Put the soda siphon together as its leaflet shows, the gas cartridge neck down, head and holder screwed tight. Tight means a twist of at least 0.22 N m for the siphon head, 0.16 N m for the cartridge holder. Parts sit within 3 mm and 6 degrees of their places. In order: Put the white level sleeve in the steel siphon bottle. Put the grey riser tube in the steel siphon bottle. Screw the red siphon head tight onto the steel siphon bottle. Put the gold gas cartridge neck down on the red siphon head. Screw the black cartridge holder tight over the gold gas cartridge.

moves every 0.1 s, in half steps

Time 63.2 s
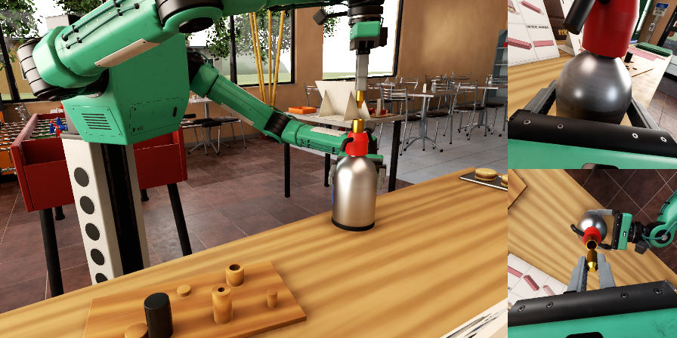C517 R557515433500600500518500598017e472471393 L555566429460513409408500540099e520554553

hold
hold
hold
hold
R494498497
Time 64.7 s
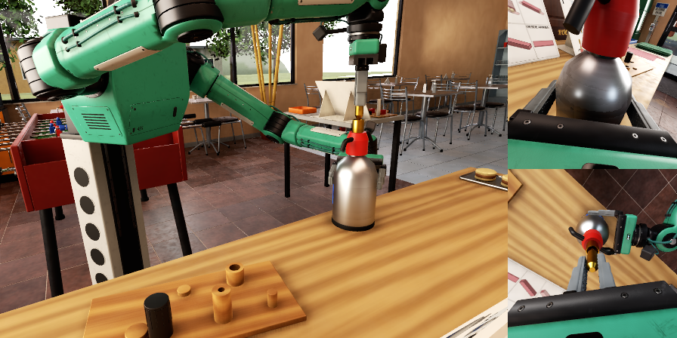C517 R556523433500600500518500598017e472475392 L555566429460513409408500540099e520554553

R497534500
R497520500
hold
hold
hold
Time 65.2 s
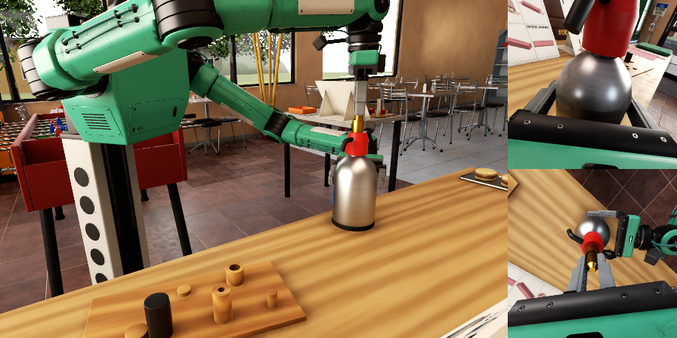C517 R556527433500600500518500598017e472477391 L555566429460513409408500540099e520554553

R497498500500500500521
hold
hold
hold
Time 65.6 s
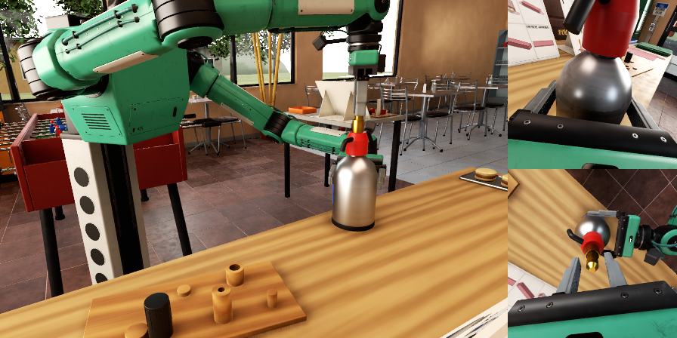C517 R556527433500600500518500598038e472477391 L555566429460513409408500540099e520554553

hold
hold
R497470500499500499516
R493442496499498499500
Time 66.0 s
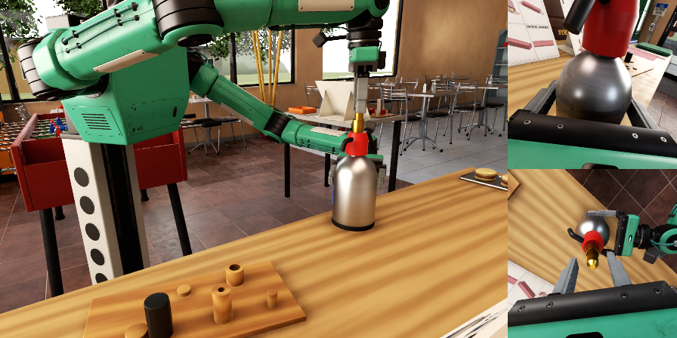C517 R556524433500600499518501598054e472477391 L555566429460513409408500540099e520554553

R476428481500492500500
R456442461500484500500
R435476440501476499500
R424514429500472500500
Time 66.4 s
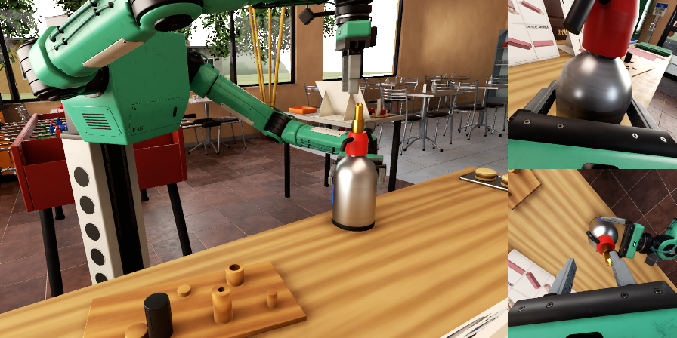C517 R549515426501600499508501600054e466471383 L555566429460513409408500540099e520554553

R419536423501468501500
R419540426501464501500e431524416
R419542426500462500500e424522420
R417540424499462501500
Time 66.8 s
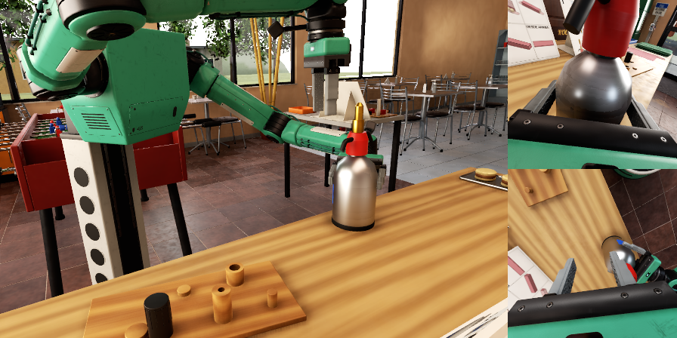C517 R530524408501600500479501598054e450475364 L555566429460513409408500540099e520554553

R417540424499460501500
R419540426501458501500
R419540426501458501500
R420538427499458501500
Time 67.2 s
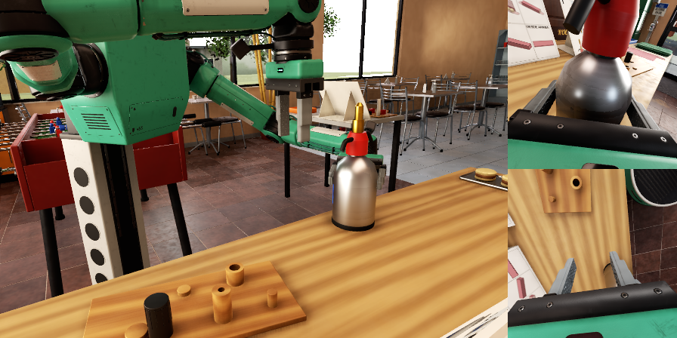C517 R513532393501600500451500587054e432482351 L555566429460513409408500540099e520554553

R420538427499458501500
R420538427500458500500
R420538427500458500500e406522467
R420538427500458500500
